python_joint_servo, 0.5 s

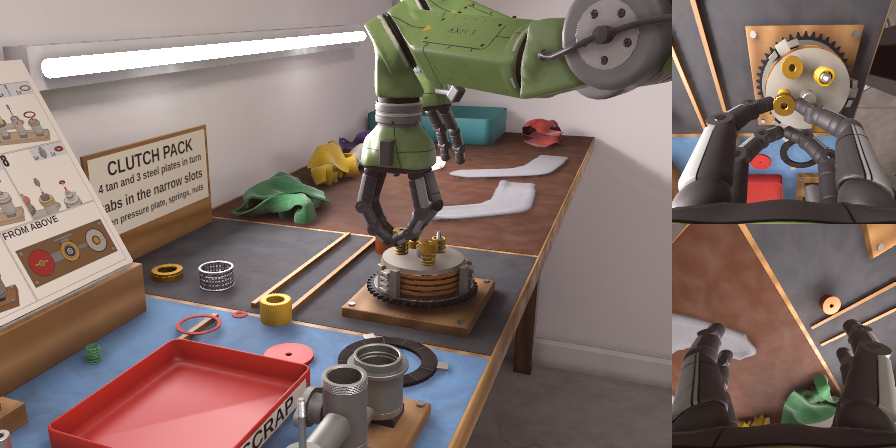R joints 23 -31 81 62 123 144 49, 416 -336 141, 0 0 -100, 63 78 0, 126, tips 18 -74 147, 18 74 146, -18 74 146, -18 -74 147. L joints -37 -26 96 24 38 -115 64, 404 -43 102, 0 0 -100, -98 18 0, 18, tips 18 17 146, 18 -17 146, -18 -6 142, -18 7 142. Torso joints 777. Base. Camera 247 833 391, 25 -92 -29, -96 -26 -1
right.servo_j([0.393, -0.549, 1.411, 1.077, 2.146, 2.515, 0.862])
right.gripper.move(0.126)
right.move_thumb(0.018, -0.074, 0.147)
right.move_index(0.018, 0.074, 0.146)
right.move_middle(-0.018, 0.074, 0.146)
right.move_ring(-0.018, -0.074, 0.147)
left.servo_j([-0.641, -0.462, 1.682, 0.422, 0.667, -2.013, 1.125])
left.gripper.move(0.018)
left.move_thumb(0.018, 0.017, 0.146)
left.move_index(0.018, -0.017, 0.146)
left.move_middle(-0.018, -0.006, 0.142)
left.move_ring(-0.018, 0.007, 0.142)
torso.move(0.777)
base.move(0.000, 0.000, 0.000)

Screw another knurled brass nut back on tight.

right.move_middle(-0.018, 0.073, 0.147)
left.servo_j([-0.637, -0.414, 1.615, 0.465, 0.686, -2.045, 0.717])
left.gripper.move(0.002)
left.move_thumb(0.018, 0.001, 0.140)
left.move_index(0.018, 0.006, 0.136)
left.move_middle(-0.018, 0.006, 0.137)
left.move_ring(-0.018, -0.005, 0.137)
